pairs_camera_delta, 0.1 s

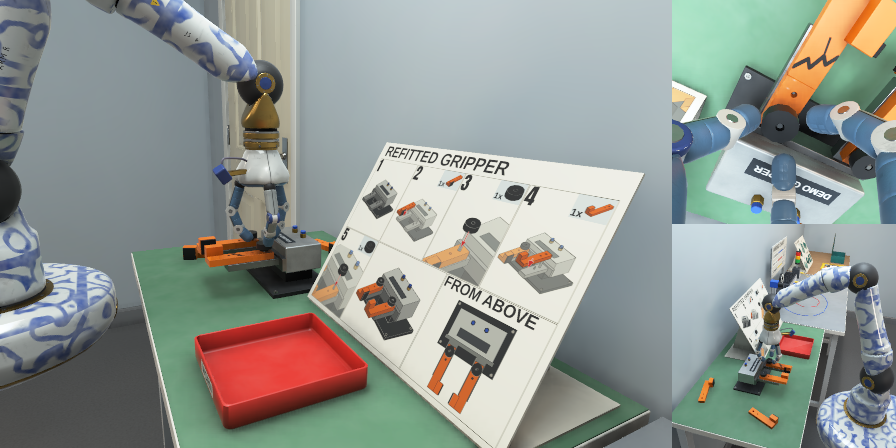R -127 18 778, -2 97 24, -45 -23 86, 36, tips 0 -26 147, 22 13 146, -22 13 146. Base. Camera 1165, 2 -97 -24

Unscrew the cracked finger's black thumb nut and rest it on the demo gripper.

position x=+1 y=+0 z=+0 rotation rx=-0.6 ry=+27.8 rz=+7.0 grip=+1 thumb thumb_x=+0 thumb_y=+1 thumb_z=+0 index index_x=+0 index_y=+0 index_z=+0 middle middle_x=+0 middle_y=+0 middle_z=+0
